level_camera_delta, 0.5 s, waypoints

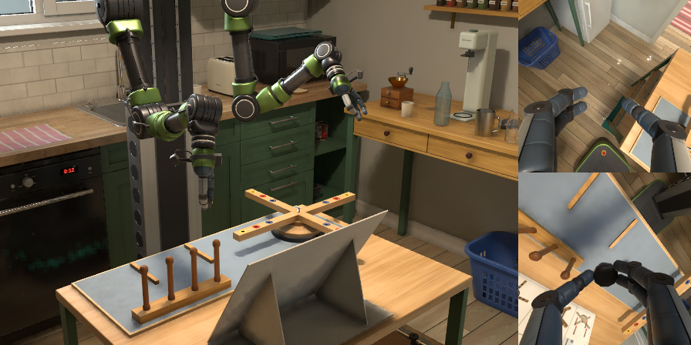R -140 622 1515, 0 99 16, 0 -16 99, 27, tips 0 -23 145, 12 21 146, -12 22 147. L 341 535 2065, 55 82 -17, -30 0 -95, 49, tips 0 34 145, 12 -33 147, -12 -32 146. Base. Camera 847, 0 34 94, 100 0 0

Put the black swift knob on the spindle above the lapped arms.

R649523647501436500485t500509498i500493498m500492497 L501500500500500500501t500500500i500500500m500500500 B500500500
